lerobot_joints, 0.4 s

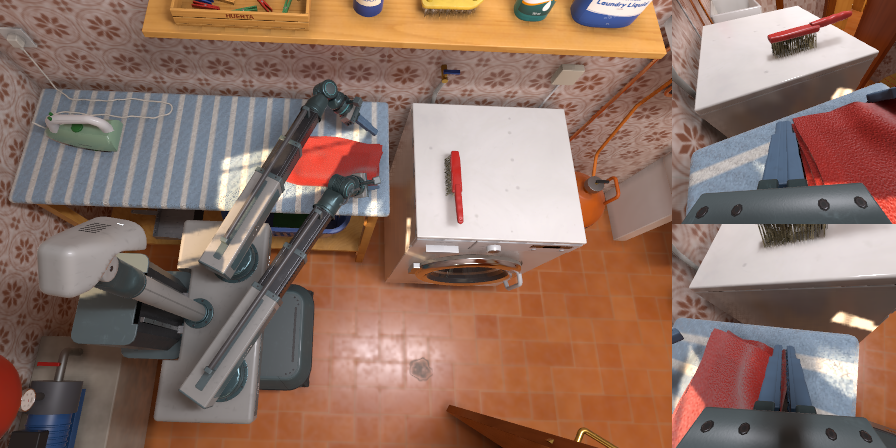R joints -60 120 125 -19 -53 -116, 504 480 34, 53 39 -75, 15 -92 -37, 6. L joints 65 111 110 52 -84 94, 494 676 68, 75 -25 -61, -31 -95 0, 0. Torso joints 565. Camera 348 -144 1400, 1 33 -95, 100 3 2
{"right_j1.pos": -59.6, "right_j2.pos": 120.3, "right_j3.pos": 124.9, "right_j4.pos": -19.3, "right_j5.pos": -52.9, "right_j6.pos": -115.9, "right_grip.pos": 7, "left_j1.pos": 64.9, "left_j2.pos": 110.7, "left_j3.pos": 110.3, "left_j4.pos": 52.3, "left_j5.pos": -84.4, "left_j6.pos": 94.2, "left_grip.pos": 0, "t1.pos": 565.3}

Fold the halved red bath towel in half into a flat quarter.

{"right_j1.pos": -59.6, "right_j2.pos": 120.6, "right_j3.pos": 125.1, "right_j4.pos": -19.4, "right_j5.pos": -53.0, "right_j6.pos": -115.9, "right_grip.pos": 32, "left_j1.pos": 64.9, "left_j2.pos": 110.7, "left_j3.pos": 110.2, "left_j4.pos": 52.4, "left_j5.pos": -84.4, "left_j6.pos": 94.2, "left_grip.pos": 0, "t1.pos": 565.2}
